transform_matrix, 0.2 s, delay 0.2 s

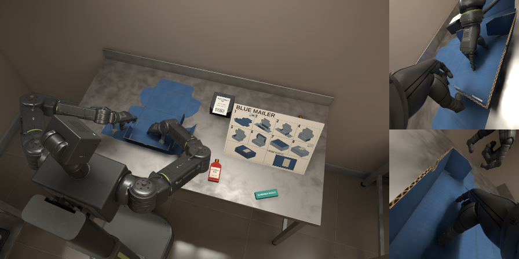R 485 -6 10, 1 0 -100, 10 99 0, 61, tips 13 -11 103, 13 90 104, 5 36 62, -8 34 55, -18 33 50. L 457 120 93, 2 -3 -100, -87 50 -4, 25, tips 13 -12 91, 13 -64 92, 6 -36 60, -8 -34 51, -18 -33 47. Base. Camera -162 -494 1444, 46 19 -87, 37 -93 0
right matrix: -0.995 0.101 0.006 0.485 0.101 0.995 0.003 -0.006 -0.006 0.004 -1.000 0.010; gripper: 0.061; thumb: 0.013 -0.011 0.103; index: 0.013 0.090 0.104; middle: 0.005 0.036 0.062; ring: -0.008 0.034 0.055; little: -0.018 0.033 0.050
left matrix: -0.497 -0.867 0.024 0.457 -0.867 0.497 -0.030 0.120 0.014 -0.036 -0.999 0.093; gripper: 0.025; thumb: 0.013 -0.012 0.091; index: 0.013 -0.064 0.092; middle: 0.006 -0.036 0.060; ring: -0.008 -0.034 0.051; little: -0.018 -0.033 0.047
base: 0.000 0.000 0.000

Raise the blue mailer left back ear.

right matrix: -0.995 0.100 0.002 0.484 0.100 0.995 -0.001 -0.008 -0.002 -0.001 -1.000 -0.003; gripper: 0.047; thumb: 0.013 0.008 0.107; index: 0.013 0.075 0.106; little: -0.018 0.033 0.049
left matrix: -0.735 -0.678 0.016 0.533 -0.677 0.732 -0.074 0.165 0.038 -0.065 -0.997 0.081; gripper: 0.026; thumb: 0.014 -0.013 0.091; index: 0.013 -0.066 0.092; middle: 0.006 -0.036 0.062; ring: -0.008 -0.034 0.054; little: -0.018 -0.033 0.048
